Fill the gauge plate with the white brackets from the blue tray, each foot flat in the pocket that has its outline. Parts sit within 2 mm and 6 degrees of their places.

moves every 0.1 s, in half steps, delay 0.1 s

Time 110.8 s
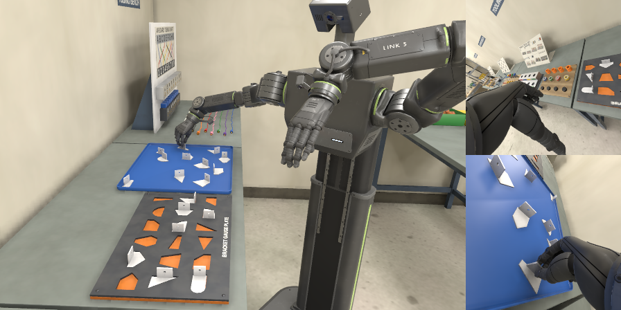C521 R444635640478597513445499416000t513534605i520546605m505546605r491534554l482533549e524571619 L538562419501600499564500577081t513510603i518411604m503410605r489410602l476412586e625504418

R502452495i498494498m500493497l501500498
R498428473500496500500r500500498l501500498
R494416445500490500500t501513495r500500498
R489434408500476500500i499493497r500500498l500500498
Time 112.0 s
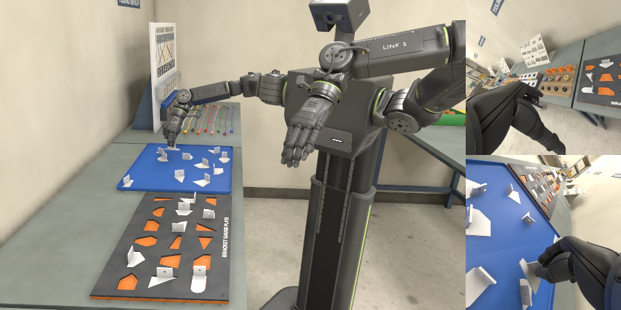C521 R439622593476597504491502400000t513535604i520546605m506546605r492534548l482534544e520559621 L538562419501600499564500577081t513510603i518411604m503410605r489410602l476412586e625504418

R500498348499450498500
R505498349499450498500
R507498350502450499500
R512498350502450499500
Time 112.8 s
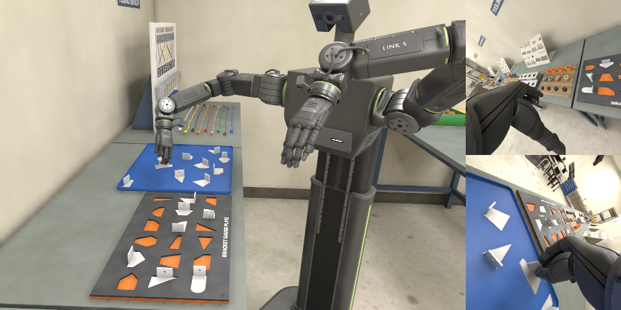C521 R441622545478597493544503410000t513535604i520546605m506546605r492534548l482534544e494557610 L537562419501600499564500577081t513510603i518411604m503410605r489410602l476412586e625504418

R528498353502452499500
R532496353501452502500
R535498354501450502500
R537498355501450502500
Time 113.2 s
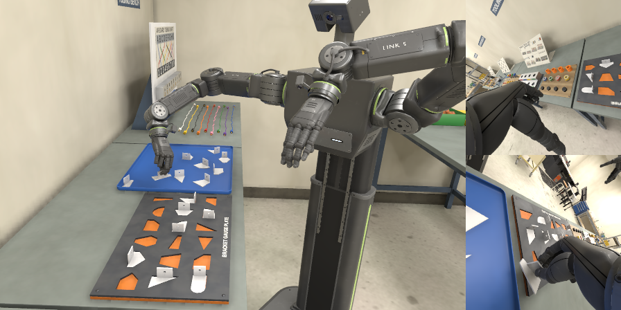C521 R445622521481597488566504425000t513535604i520546605m506546605r492534548l482534544e479554597 L537562419501600499564500577081t513510603i518411604m503410605r489410602l476412586e625504418

R540498357501450502500
R544496355502452499500
R546496356501452502500e433482363 Le502500499
R551496357501452502500e443482355
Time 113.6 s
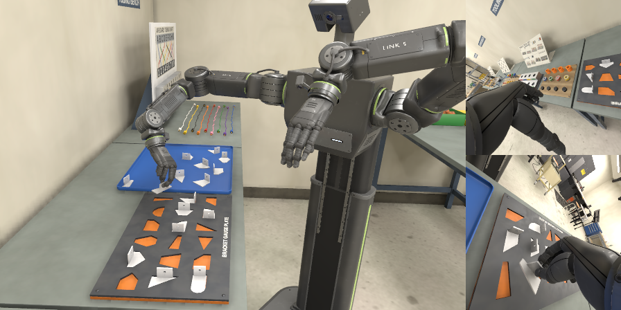C521 R451622501484598485582505443000t513535604i520546605m506546605r492534548l482534544e470552583 L537562419501600499564500577081t513510603i518411604m503410605r489410602l476412586e625504418

R551496359501452502500e455486352
R554496360501452502500e467492346
R557498361501452502500e479500343
R559498362501452502500e492504343
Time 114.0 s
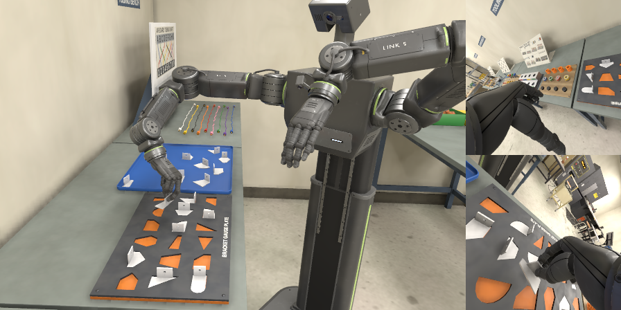C521 R459622475488598482595506470000t513535604i520546605m506546605r492534548l482534544e461550553 L538562419501600499564500577081t513510603i518411604m503410605r489410602l476412586e625504418

R560500366501454502500e504508342
R558510382499462503500
R549526402498472501500
R534538438498484501500
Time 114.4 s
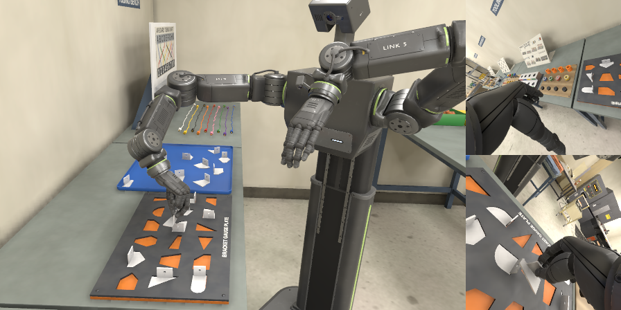C521 R468623455492598480600507493000t513535604i520546605m506546605r492534548l482534544e462552530 L538562419501600500564500577081t513510603i518411604m503410605r489410602l476412586e625504418

R518546468
R507534489
R502520499
hold
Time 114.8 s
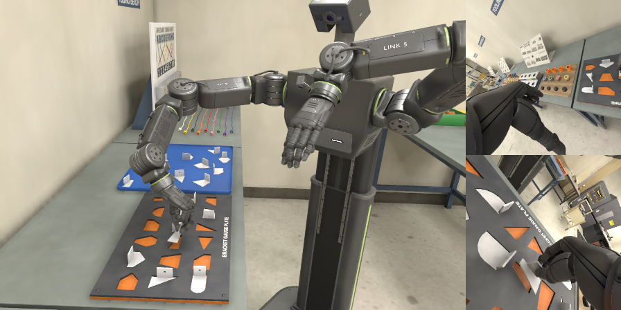C521 R470629451493598480600506496000t513535604i520546605m506546605r492534548l482534544e464556525 L538562419501600500564500577081t513510603i518411604m503410605r489410602l476412586e626504418

hold
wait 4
R501498504
hold
hold
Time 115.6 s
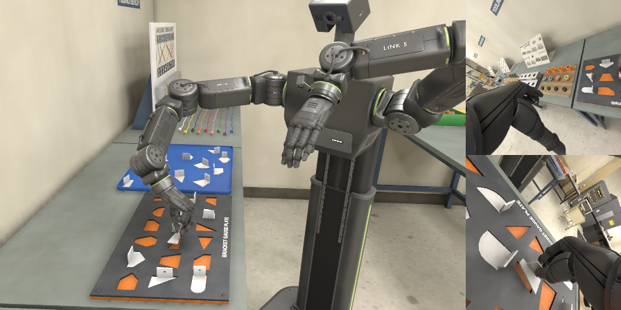C521 R470630451493598479600507496000t513535604i520546605m506546605r492534548l482534544e463556525 L538562419501600500564500577081t513510603i518411604m503410605r489410602l476412586e626504418

hold
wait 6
R503502501499494503500
R502508499498488505500
R500512500498486505500
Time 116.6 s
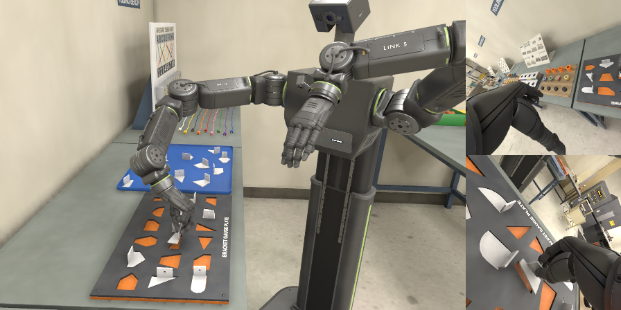C521 R470630451492597479600508498000t513535604i520546605m506546605r492534548l482534544e464557525 L538562419501600500564500577081t513510603i518411604m503410605r489410602l476412586e626504418

R500514500
R501514502
R503514501
R504510500
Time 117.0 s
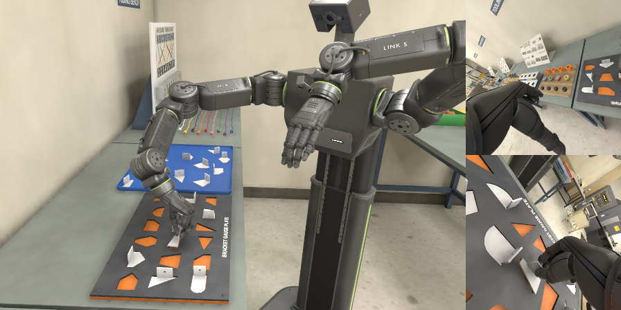C521 R470633451492597478600509502000t513535604i520546605m506546605r492534548l482534544e464558524 L538562419501600500564500577081t513510603i518411604m503410605r489410602l476412586e626504418

R507504497e503500486
R506502498499500496500t500512495r500501499l500501499
R502500499496500491500
R497502503493500488500
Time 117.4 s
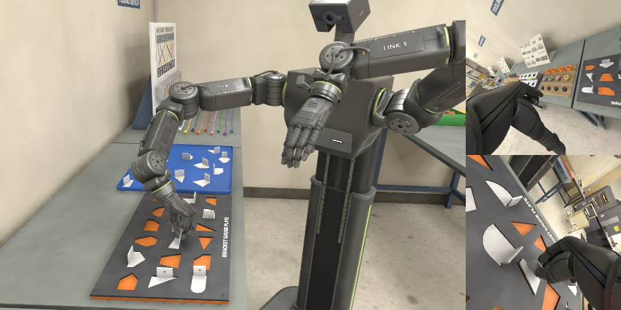C521 R471634450494597477600507503000t513534604i520546605m506545605r492535548l482535543e464558523 L538562419501600500564500577081t513510603i518411604m503410605r489410602l476412586e626504418

R495502504492500486500
R494504507492500486500
R493504505495500487500
R495504504496500491500
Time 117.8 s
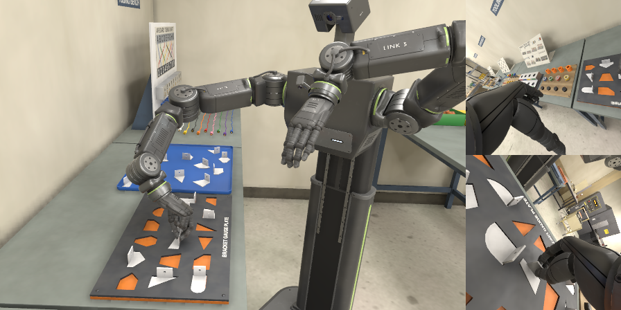C521 R470634451501597474600499502000t513534604i520545605m506545605r492535547l482535543e464562524 L538562419501600500564500577081t513510603i518411604m503410605r489410602l476412586e626504418

R499502503
hold
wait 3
Rt500506498i499497499m499496498
Rt501500500i500499500m500499500
